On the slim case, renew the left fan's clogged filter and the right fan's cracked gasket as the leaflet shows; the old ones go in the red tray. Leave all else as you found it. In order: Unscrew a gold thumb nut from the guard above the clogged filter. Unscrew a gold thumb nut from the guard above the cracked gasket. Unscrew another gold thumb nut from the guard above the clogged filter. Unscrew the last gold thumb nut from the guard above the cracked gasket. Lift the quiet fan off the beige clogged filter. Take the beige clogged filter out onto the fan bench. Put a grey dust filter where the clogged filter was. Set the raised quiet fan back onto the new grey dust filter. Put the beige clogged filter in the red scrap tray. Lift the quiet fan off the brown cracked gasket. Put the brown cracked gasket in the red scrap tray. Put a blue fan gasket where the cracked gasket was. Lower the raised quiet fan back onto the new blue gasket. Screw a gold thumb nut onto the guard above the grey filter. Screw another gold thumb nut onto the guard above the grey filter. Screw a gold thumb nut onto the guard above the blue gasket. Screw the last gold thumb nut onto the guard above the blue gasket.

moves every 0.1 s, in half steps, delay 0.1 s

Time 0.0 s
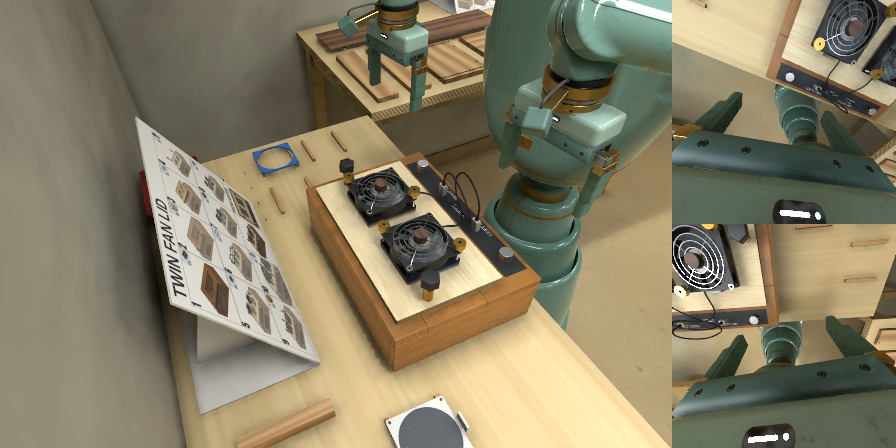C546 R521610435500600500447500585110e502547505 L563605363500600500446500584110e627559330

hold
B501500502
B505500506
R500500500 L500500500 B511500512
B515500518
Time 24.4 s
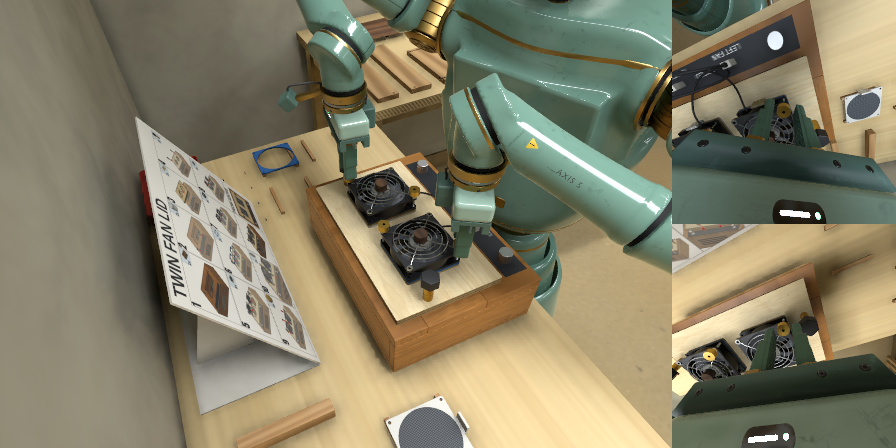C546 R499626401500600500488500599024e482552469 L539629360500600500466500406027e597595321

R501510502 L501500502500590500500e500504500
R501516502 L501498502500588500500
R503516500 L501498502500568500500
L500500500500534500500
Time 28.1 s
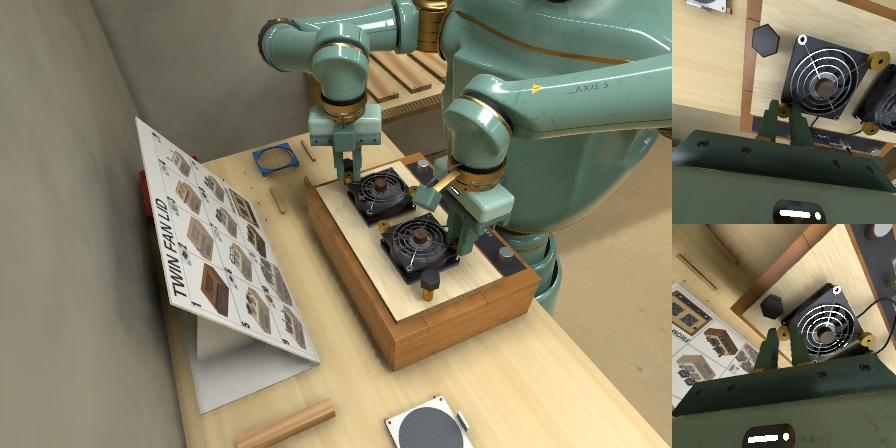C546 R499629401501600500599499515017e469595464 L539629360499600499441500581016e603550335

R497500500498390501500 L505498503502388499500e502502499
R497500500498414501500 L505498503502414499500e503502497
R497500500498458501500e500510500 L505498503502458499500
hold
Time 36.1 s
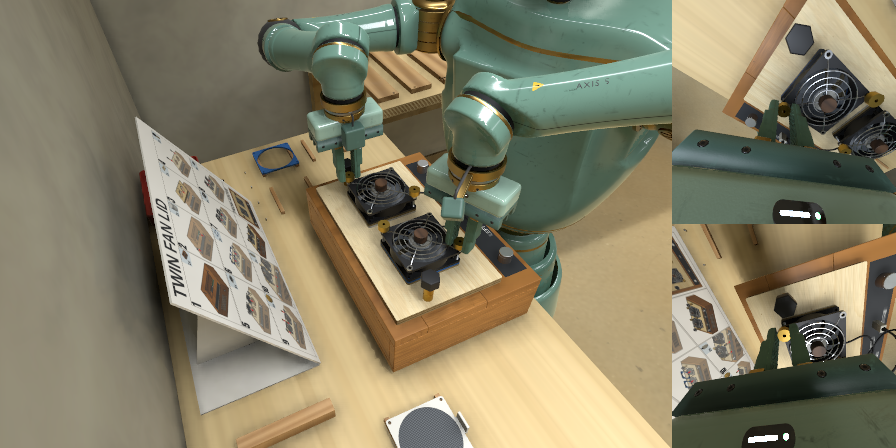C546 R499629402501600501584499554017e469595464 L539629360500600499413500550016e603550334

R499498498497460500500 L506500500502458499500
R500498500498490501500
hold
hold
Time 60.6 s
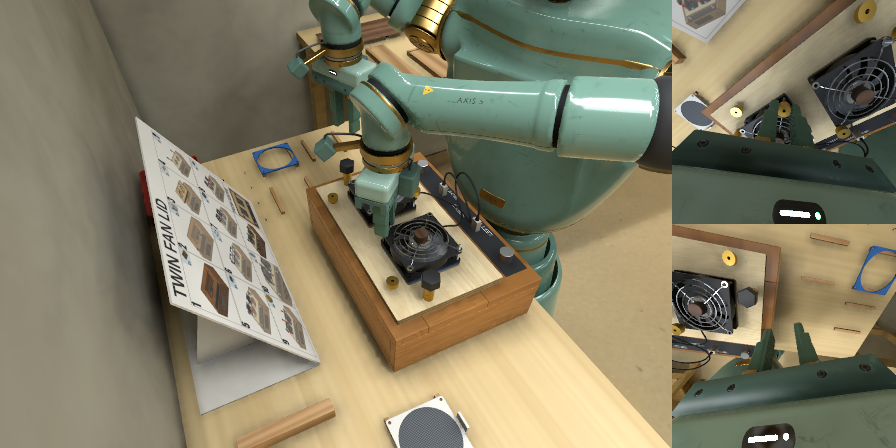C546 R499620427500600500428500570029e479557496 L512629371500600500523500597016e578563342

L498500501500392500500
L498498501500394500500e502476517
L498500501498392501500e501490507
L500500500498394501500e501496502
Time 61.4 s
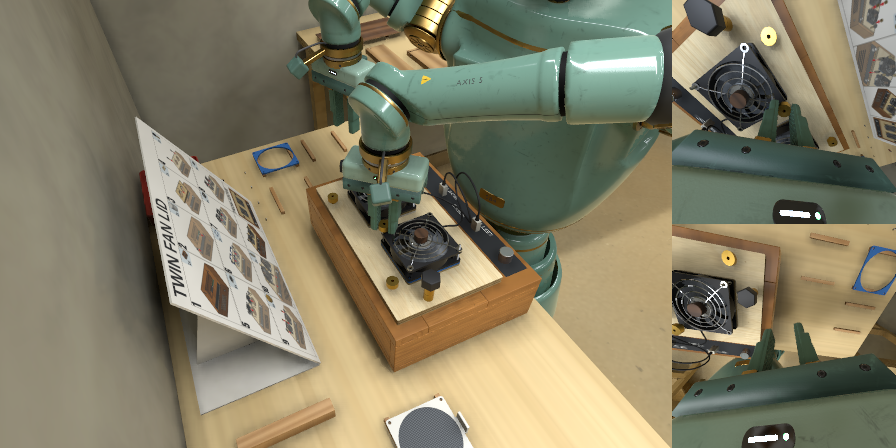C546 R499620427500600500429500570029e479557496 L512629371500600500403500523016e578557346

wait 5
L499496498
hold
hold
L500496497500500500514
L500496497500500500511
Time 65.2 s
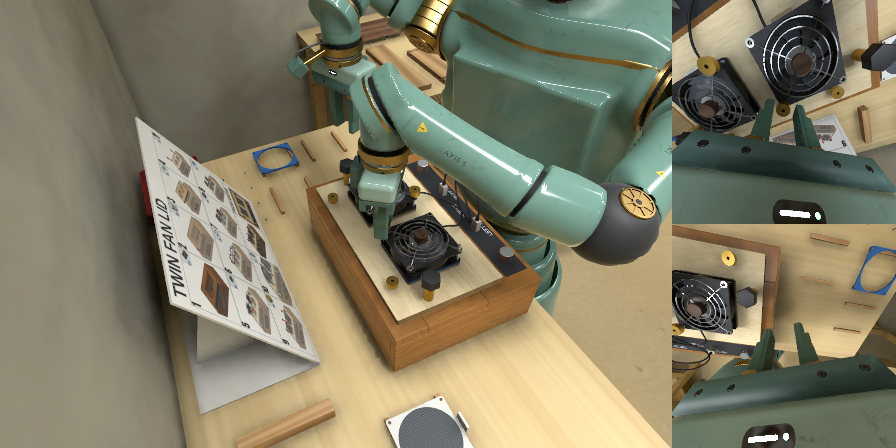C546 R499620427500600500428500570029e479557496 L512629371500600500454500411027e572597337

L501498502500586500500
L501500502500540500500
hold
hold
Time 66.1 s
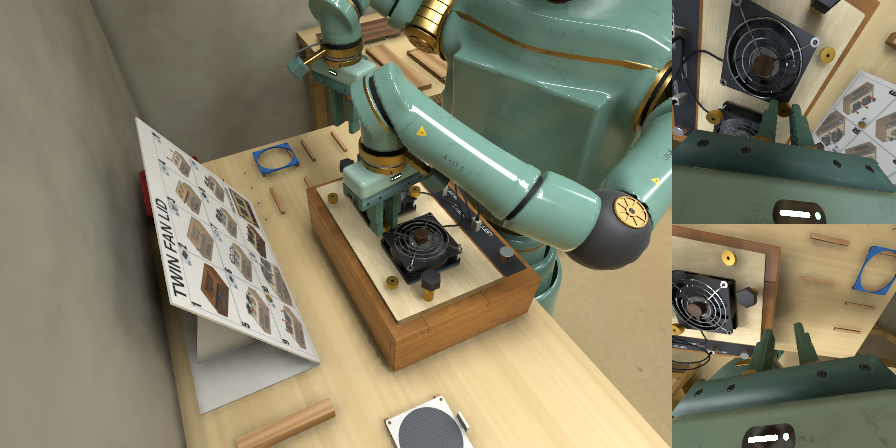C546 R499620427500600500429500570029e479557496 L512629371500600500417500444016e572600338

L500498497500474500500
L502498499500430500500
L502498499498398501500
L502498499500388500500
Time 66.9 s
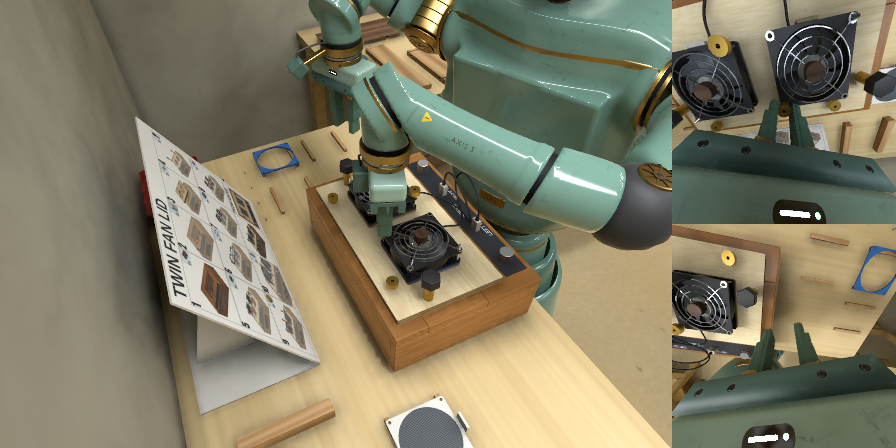C546 R499620427500600500429500570029e479557496 L512629371499600500521501402016e575585336

L500498500500388500500
L500498500500388500500
L500498500500390500500
L500498500500388500500
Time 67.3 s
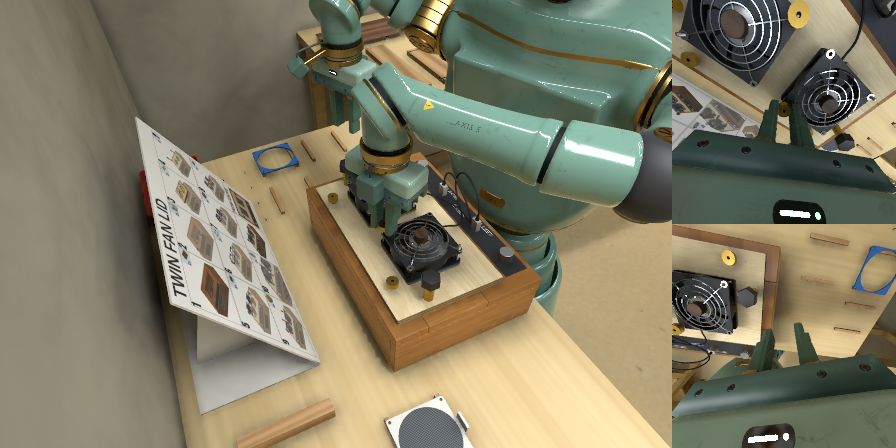C546 R499620427500600500428500570029e479557496 L512629371499600500587501451016e577575337

L500498500500388500500
L500498500500390500500
L500498500500390500500
L500498500500390500500
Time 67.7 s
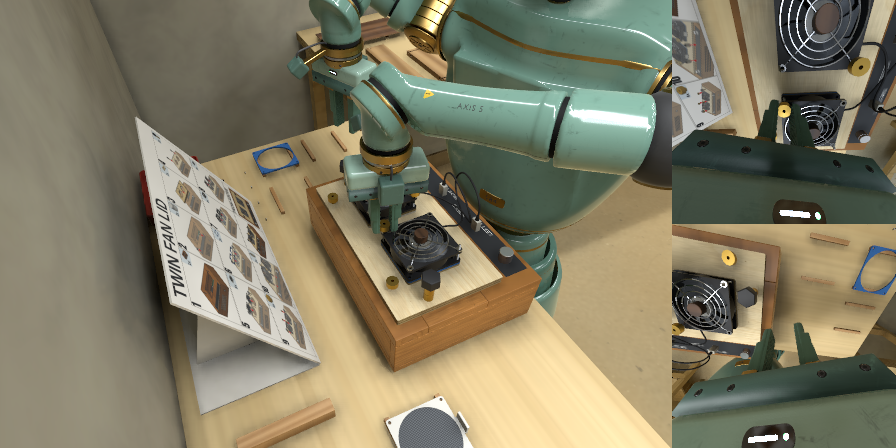C546 R499620427500600500429500570029e479557496 L512629371499600500594501533016e578566340

L500498500500390500500
L500498500500392500500
L500498500500390500500
L500498500500390500500e502482511
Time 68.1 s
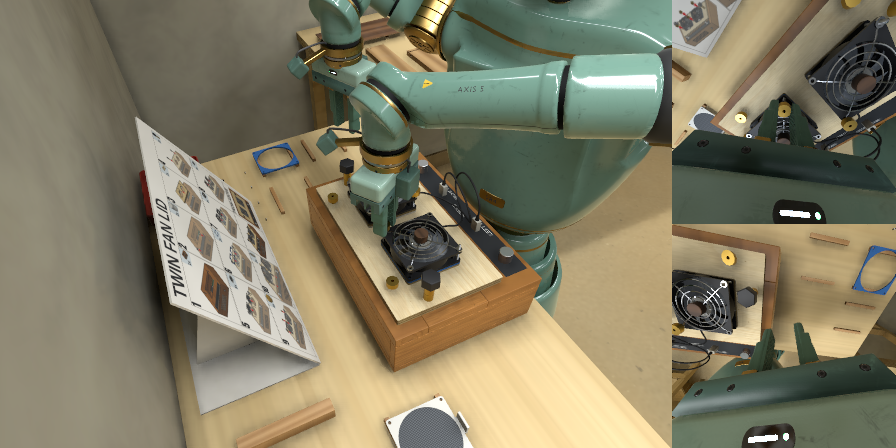C546 R499620427500600500429500570029e479557496 L512629371500600500538500593016e578558345

L499500498500390500500e500500500
L499500498500390500500e498500501
L499500498500390500500e503498500
L500500500500388500500e502500499
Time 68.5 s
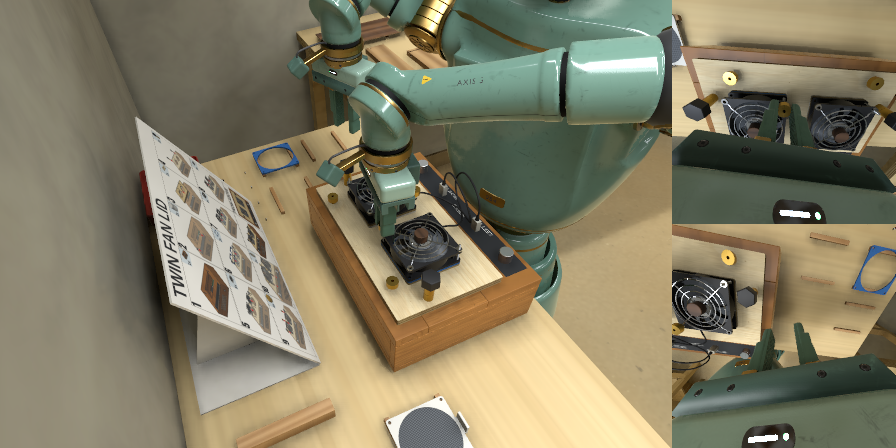C546 R499620427500600500429500570029e479557496 L512629371500600500456500590016e578557346

L500498500500388500500e502500499
L500498500498392501500e500500500
L502498499498416501500
L502498499500460500500e502500499
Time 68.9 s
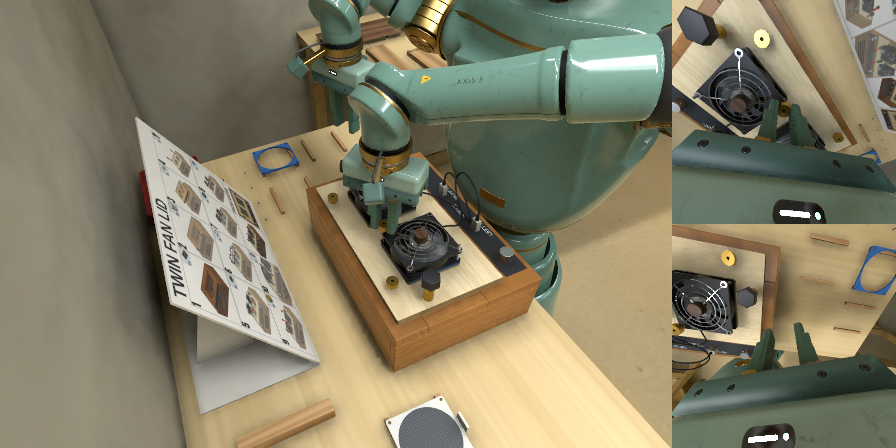C546 R499620427500600500429500570029e479557496 L512629371500600500404500529016e578557346

L502498499500490500500
hold
hold
L502498499500502500515
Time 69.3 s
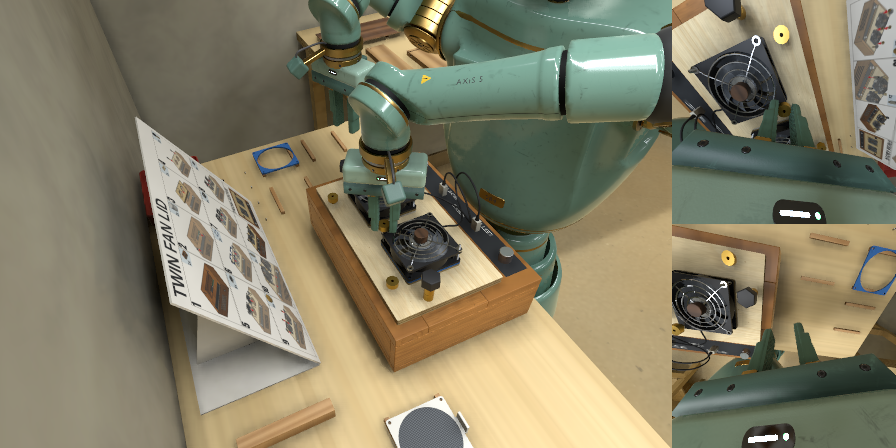C546 R499620427500600500429500570029e479557496 L512629371500600500402500519016e578557346

L502498499500502500511
hold
hold
L501500502500526500500
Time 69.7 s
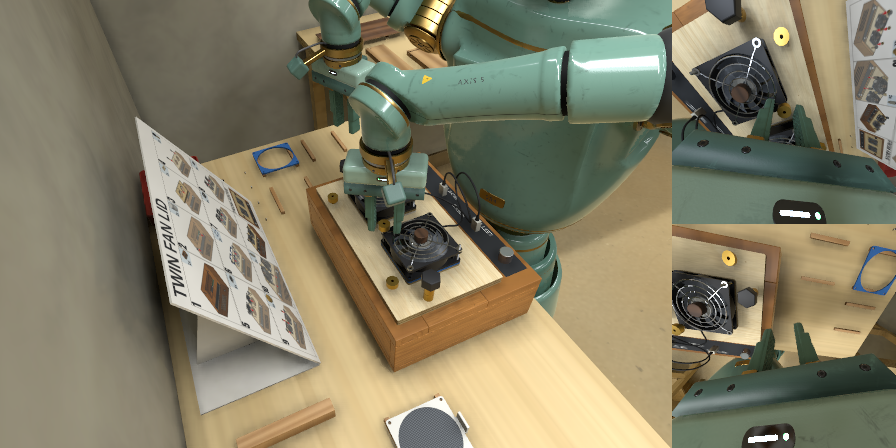C546 R499620427500600500428500570029e479557496 L512629371500600500402500519027e578557346

L500500500500570500500
L500500500500600500500
L498500501500608500500
L500500503500610500500
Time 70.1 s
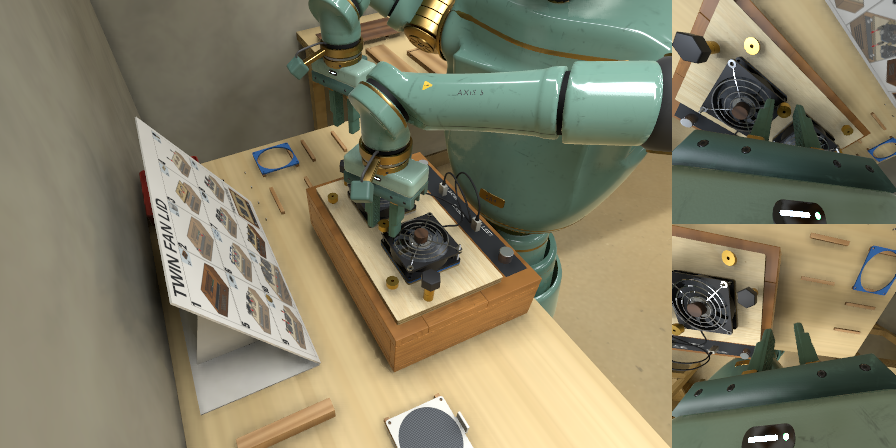C546 R499620427500600500428500570029e479557496 L512629371500600500434500576027e578565341

L501498502500612500500
L502498499500610500500
L502500499500608500500
L500500500498608501500
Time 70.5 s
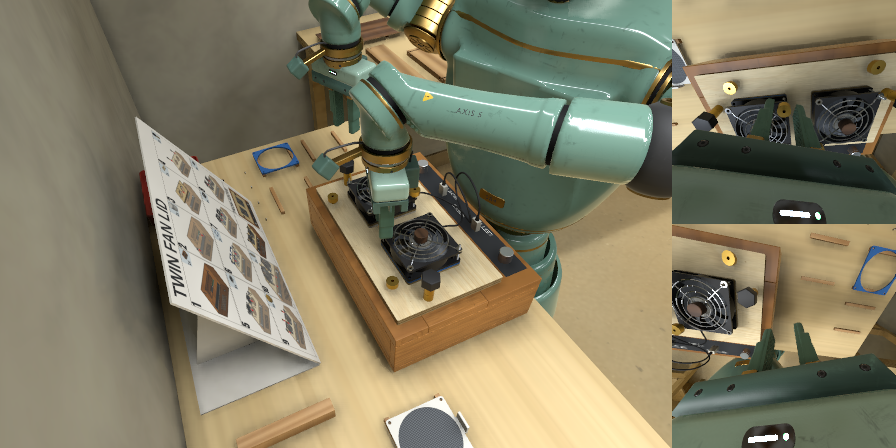C546 R499620427500600500429500570029e479557496 L512629371500600500513500599027e577574337

L501500502498610501500
L503500503499612498500
L503500503499610498500
L501500502500610500500
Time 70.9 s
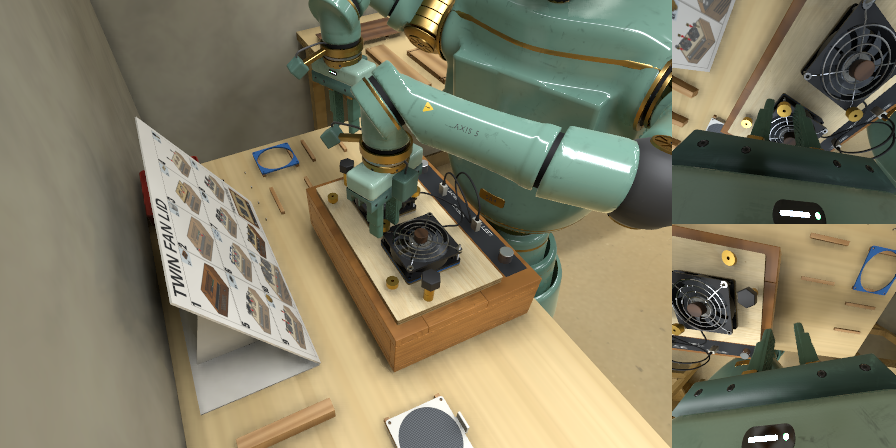C546 R499620427500600500429500570029e479557496 L512629371500600500583500556027e575583336

L500498500500610500500
L500498500500610500500
L501500502500610500500e493546504
L501500502498610501500
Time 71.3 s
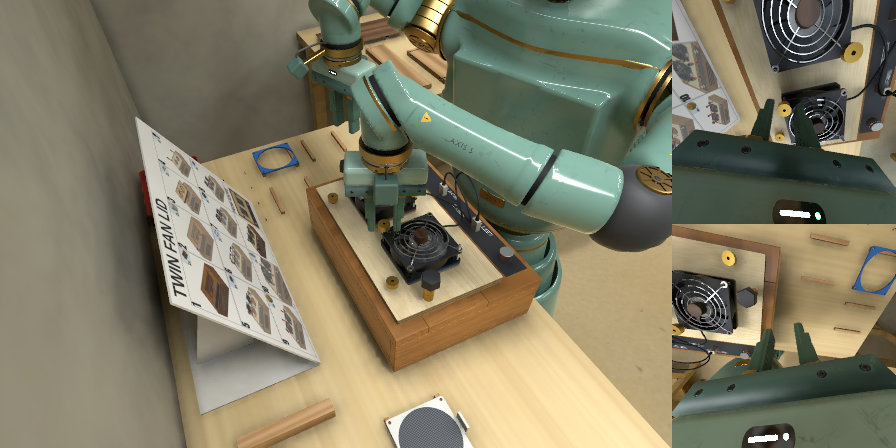C546 R499620427500600500429500570029e479557496 L512629371500600501597500474027e573592336

L501500502498610501500e494528505
L500500500500610500500e497512503
L500500500499610498500e498502501
L500500500498610501500e500500500
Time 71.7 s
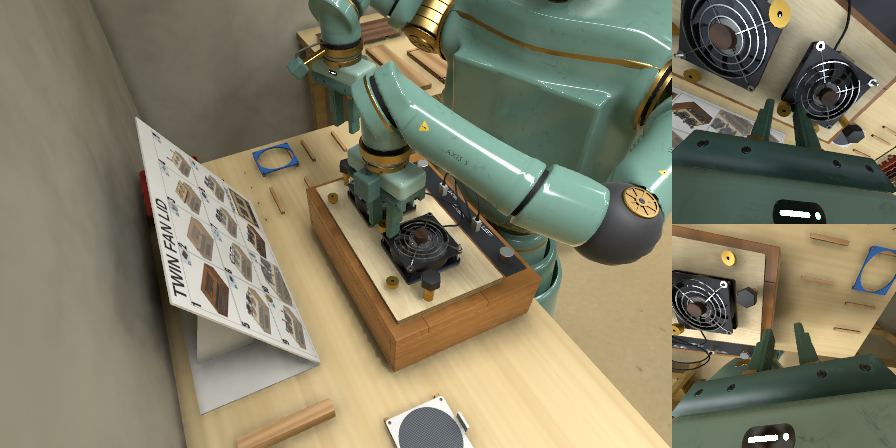C546 R499620427500600500428500570029e479557496 L512629371500600500545500411027e572596337

L503498500498610501500e502502499
L503498500500610500500e502500499
L500500500500610500500e500500500
L500500500500610500500e500500500
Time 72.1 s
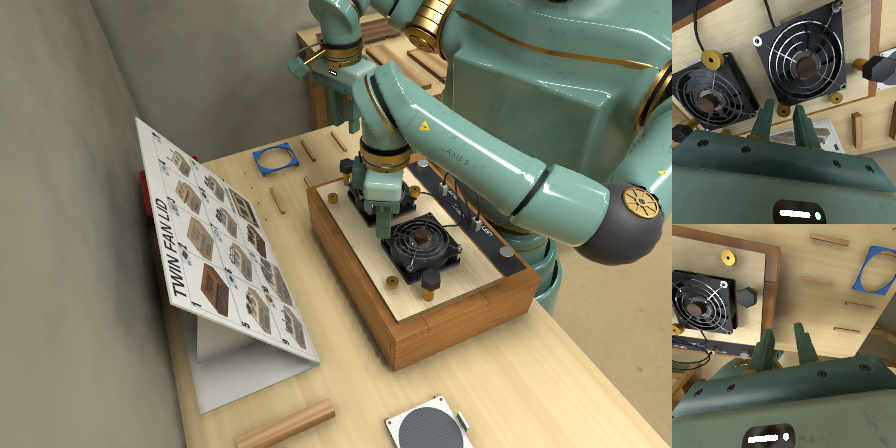C546 R499620427500600500429500570029e479557496 L512629371500600500463500407027e573596337

L501500502500610500500
L501500502500584500500
L501500502500540500500
L501500502
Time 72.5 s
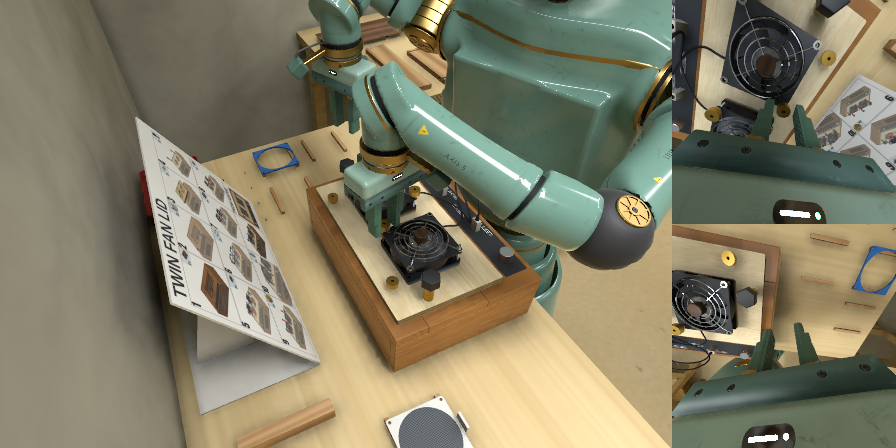C546 R499620427500600500429500570029e479557496 L512629371500600500417500444027e572599338

hold
hold
hold
L500498500500500500472
hold
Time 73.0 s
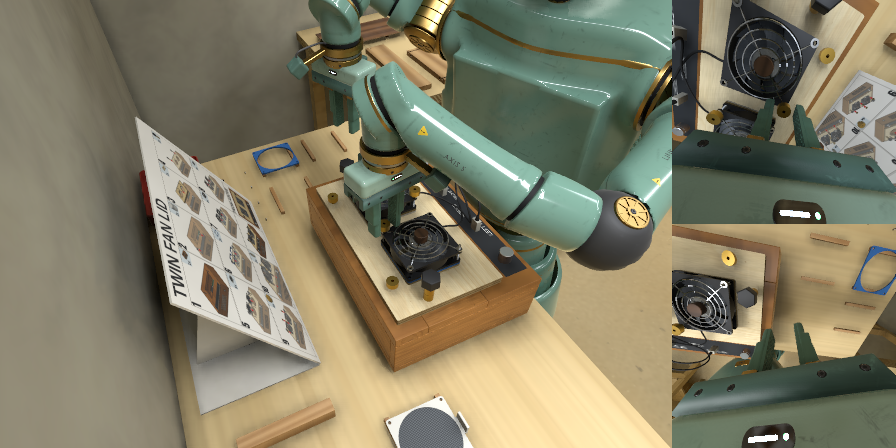C546 R499620427500600500429500570029e479557496 L512629371500600500417500444025e572600338

hold
hold
L500498500500492500500
L500498500500452500500
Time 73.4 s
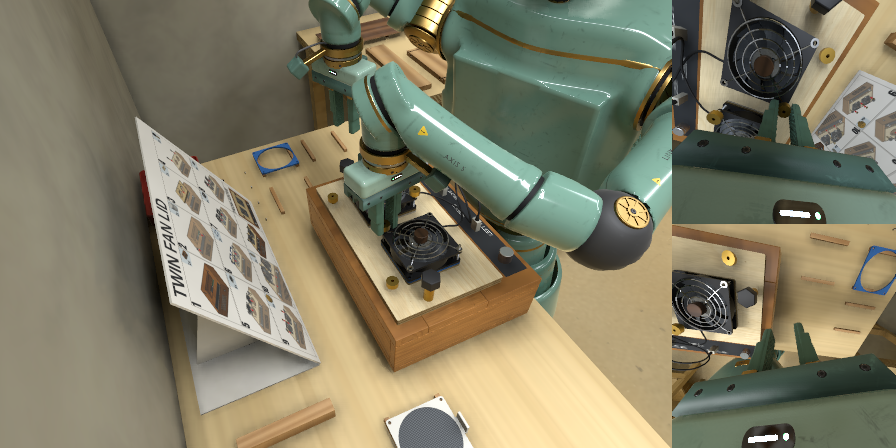C546 R499620427500600500429500570029e479557496 L512629371500600500418500443016e572599338

L500498500500410500500
L500498500500392500500
L498498501500390500500
L498498501500392500500
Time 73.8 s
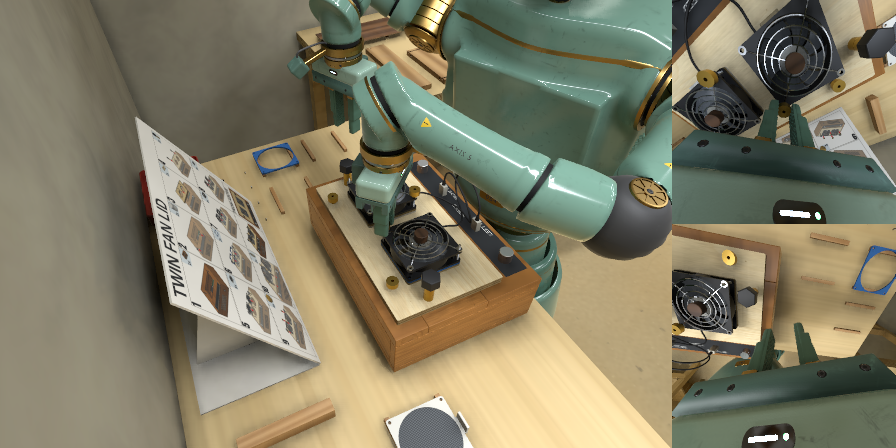C546 R499620427500600500428500570029e479557496 L512629371500600500480500402016e574591336

L500498503500390500500
L500498500500390500500
L500498500500388500500
L500498500500388500500
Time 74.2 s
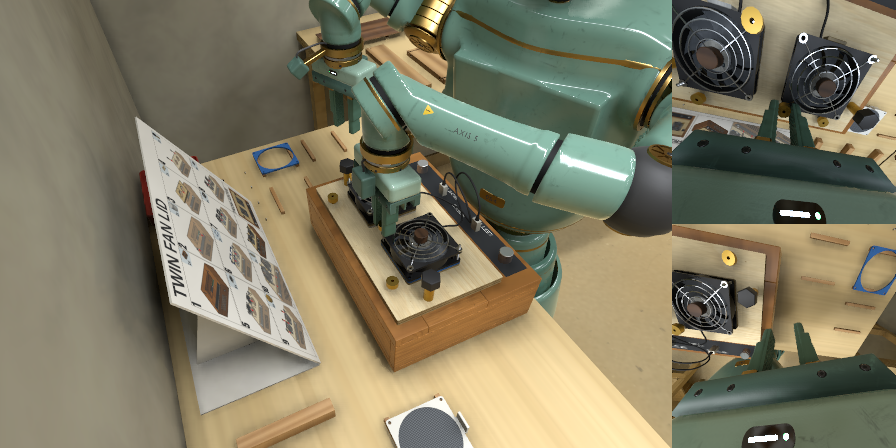C546 R499620427500600500429500570029e479557496 L512629371499600500560500420016e576581336

L500498500500390500500
L500498500500390500500
L500498500500390500500
L500498500500390500500
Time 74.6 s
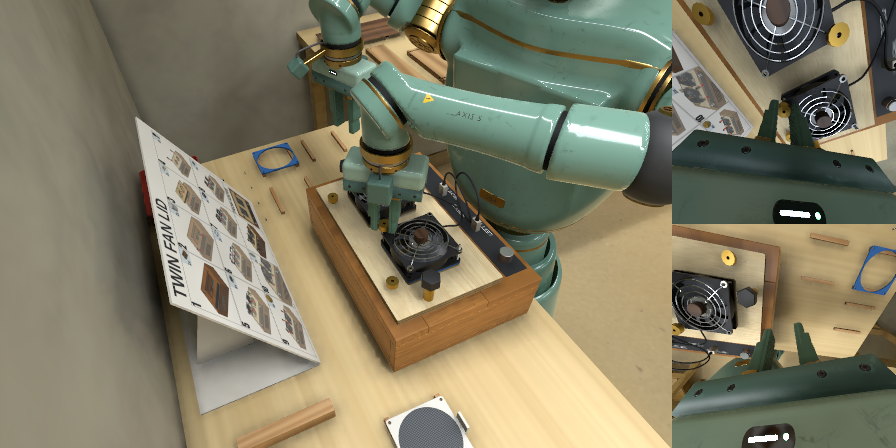C546 R499620427500600500429500570029e479557496 L512629371500600500600500492016e577572338

L500498500500390500500
L502498499500390500500
L502498499500390500500
L501498502500390500500e504456526
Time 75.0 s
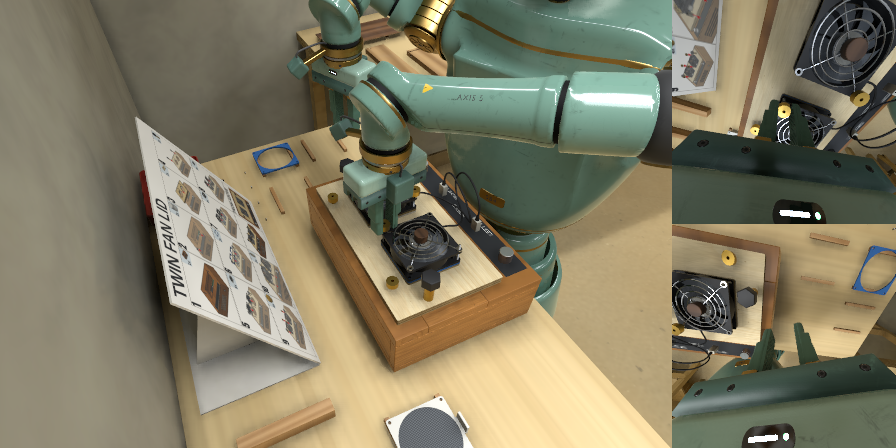C546 R499620427500600500429500570029e479557496 L512629371500600500572500569016e578563342

L501498502500390500500
L501498502500390500500e503476516
L501498502500390500500e500496503
L500498500500390500500e500500500
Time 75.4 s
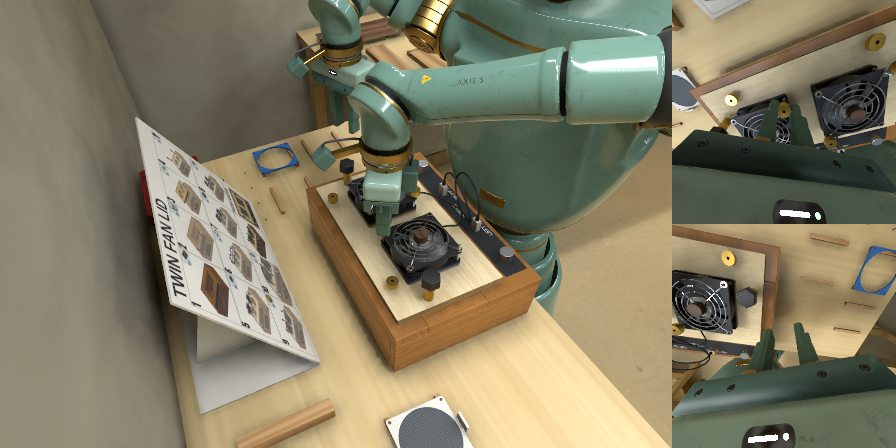C546 R499620427500600500429500570029e479557496 L512629371500600500497500600016e578557346

L500498500500388500500e501498502
L500498500500390500500e500500500
L501496502500392500500e502500499
L500496500500390500500e502500499
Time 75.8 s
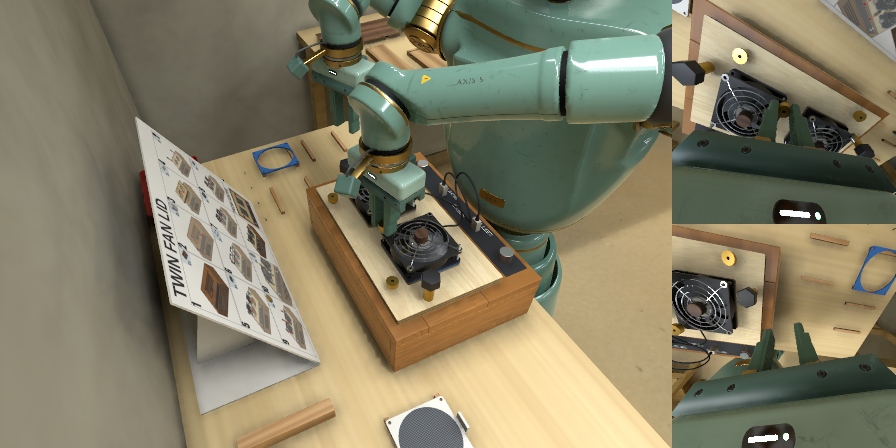C546 R499620427500600500429500570029e479557496 L512629371500600500423500564016e578557346

L500496500500398500500e500500500
L500496500498436501500e502500499
L500496500498478501500
hold
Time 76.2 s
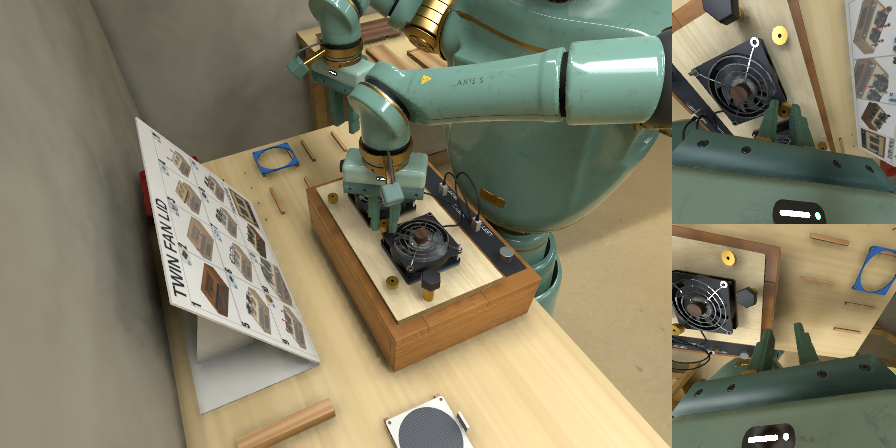C546 R499620427500600500429500570029e479557496 L512629371500600500402500519016e578558346

hold
L500496500500500500515
L500496500500500500511
L501500502500508500500
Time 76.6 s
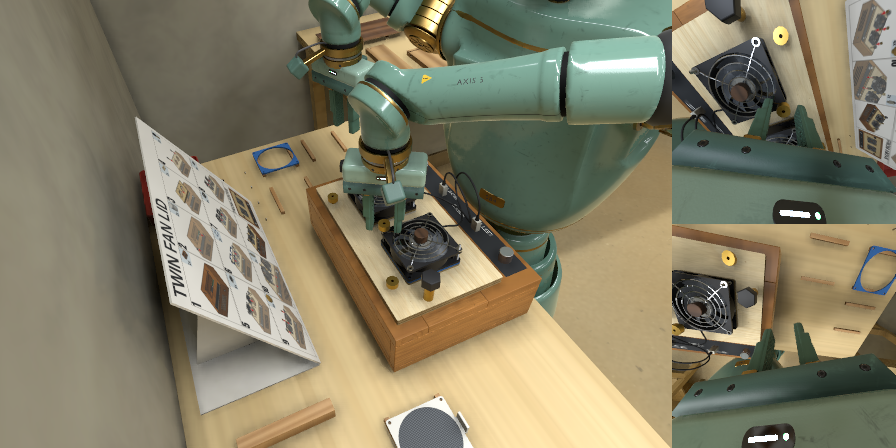C546 R499620427500600500429500570029e479557496 L512629371500600500402500519027e578557346

L501500502500548500500
L503500500500590500500
L502500499500608500500
L500500500500610500500
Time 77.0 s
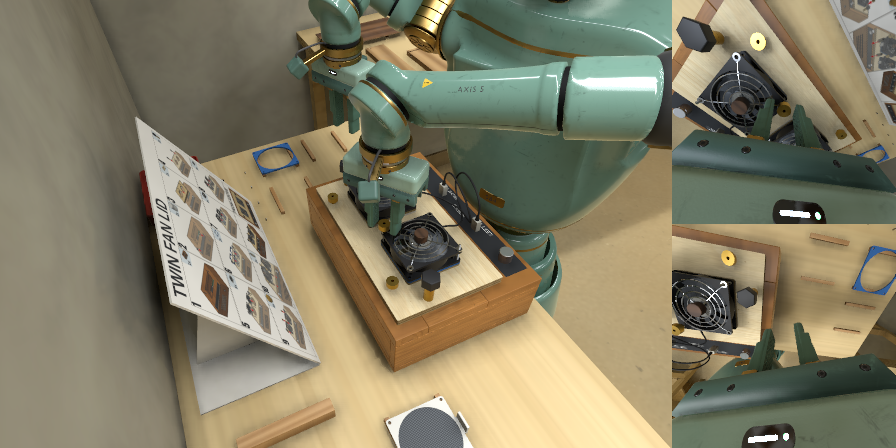C546 R499620427500600500429500570029e479557496 L512629371500600500427500569027e578564342

L500500500500610500500
L501500502500612500500
L501500502498612501500
L501500502498610501500
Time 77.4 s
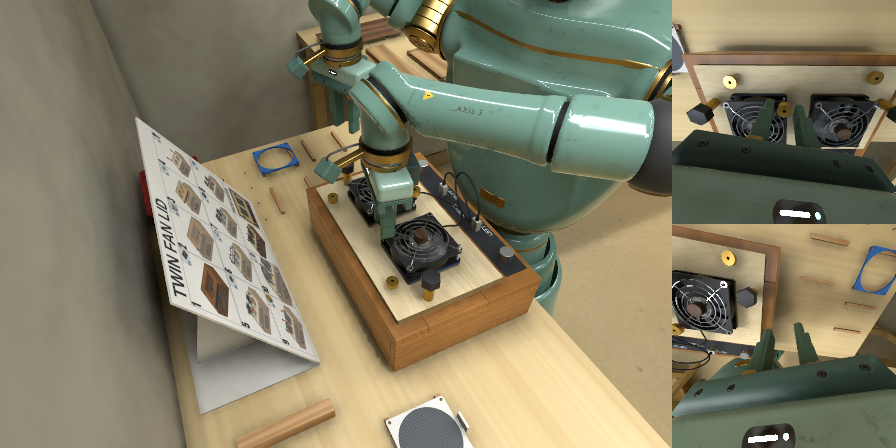C546 R499620427500600500429500570029e479557496 L512629371499600500504500600027e577573338

L501498502499608498500
L501498502499610498500
L501500502500610500500
L500500500500612500500
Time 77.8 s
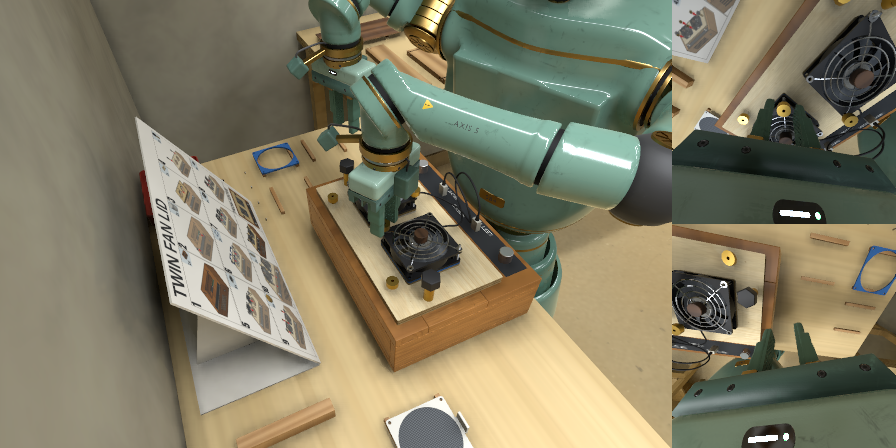C546 R499620427500600500429500570029e479557496 L512629371500600500577500564027e575582336

L500500500500610500500
L501500502500608500500e487548503
L500502500498608501500
L500502500498610501500
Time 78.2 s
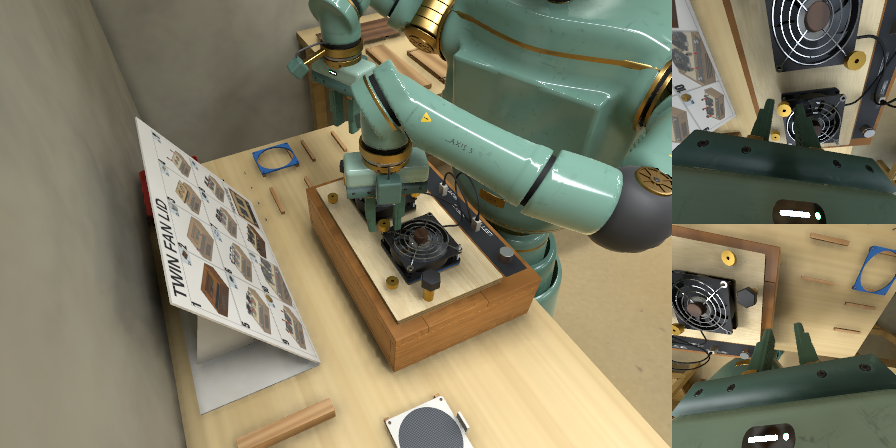C546 R499620427500600500428500570029e479557496 L512629371499600500599501485027e573593336

L501500502499610498500
L503500500499608498500e494514505
L501500502500610500500e500498500
L501498502500610500500e504498499
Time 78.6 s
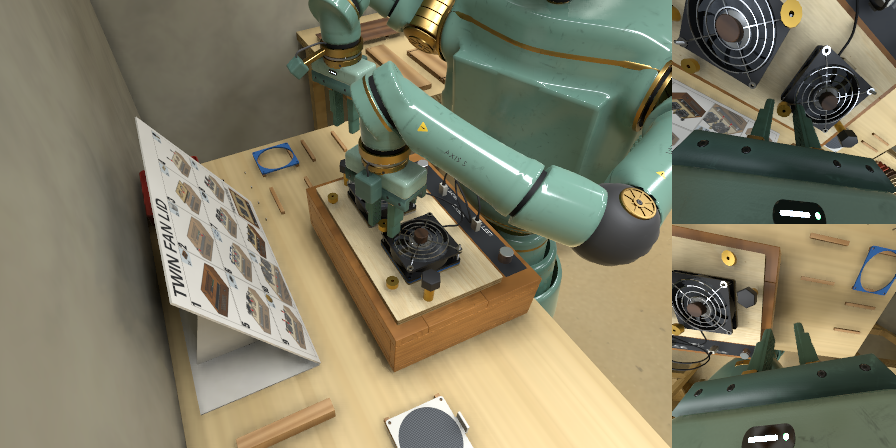C546 R499620427500600500429500570029e479557496 L512629371500600500554500416027e572596337

L500498500498610501500e500498500
L500498500500612500500e500500500
L500498500500610500500e502500499
L501498502500610500500e502500499
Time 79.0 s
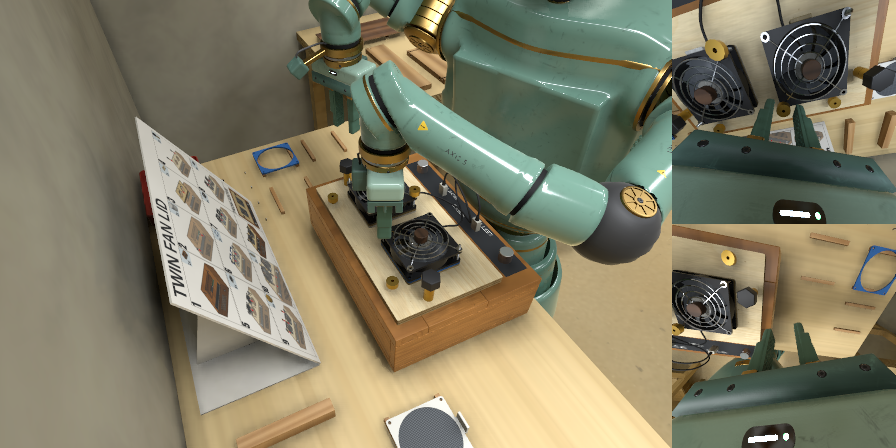C546 R499620427500600500428500570029e479557496 L512629371500600500473500404027e572596337

L501500502500610500500e500502500
L501498502500602500500
L501498502500566500500e498508501
hold
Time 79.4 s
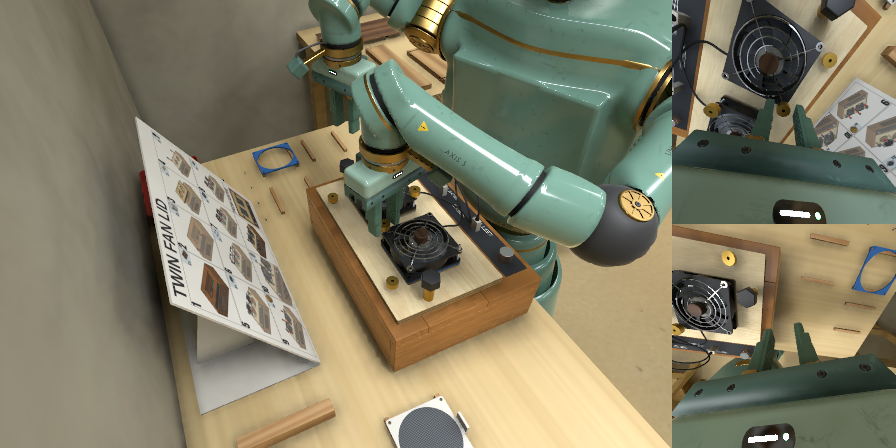C546 R499620427500600500428500570029e479557496 L512629371500600500418500443027e572598338

hold
hold
L500500500500500500472
hold
hold
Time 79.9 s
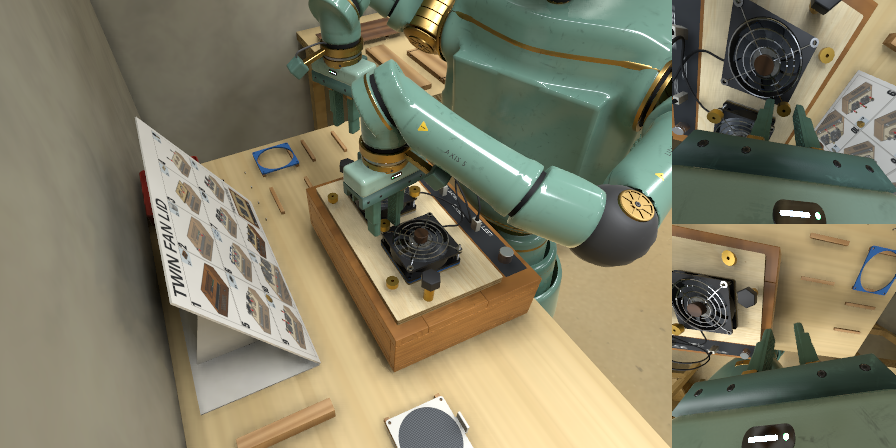C546 R499620427500600500429500570029e479557496 L512629371500600500417500444017e572597338

hold
L500498500500474500500
L500500500500430500500
L501500502500398500500
